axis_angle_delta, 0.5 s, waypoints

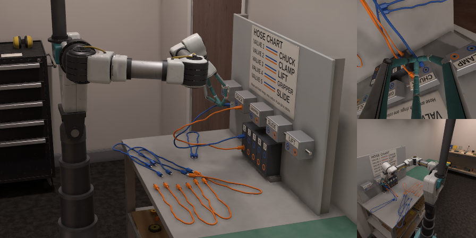R 637 34 220, 42 -1 -91, 79 49 37, 2, tips 0 -6 199, 9 4 197, -5 2 198. Base. Camera -233 -2191 1025, 28 90 -34, 96 -29 1

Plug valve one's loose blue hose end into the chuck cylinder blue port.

position: 0.7 0.0 0.2; rotation: 0.57 -0.82 0.00 0.7; gripper: 0.0; thumb: 0.0 0.5 -0.2; index: -1.3 -0.7 -0.6; middle: 0.5 -0.3 -0.2
